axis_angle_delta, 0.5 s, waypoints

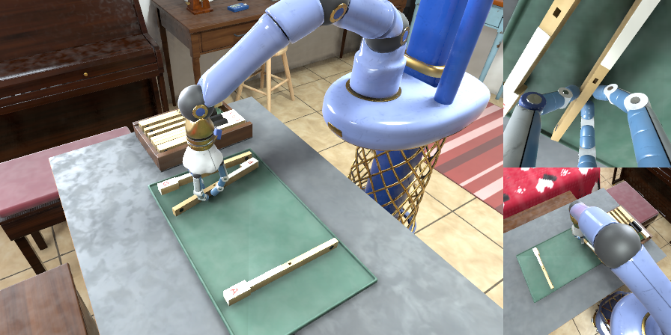R 631 37 26, 0 0 -100, -20 98 0, 16, tips 0 -19 147, 15 8 147, -10 7 148. Base. Camera 878 666 675, -39 -65 -65, -86 52 0

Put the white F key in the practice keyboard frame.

position: 0.0 0.0 1.0; gripper: 3.1; thumb: 0.0 3.4 -2.3; index: -3.7 -2.2 -3.2; middle: 3.7 -2.3 -3.7
base: 0.0 0.0 0.0
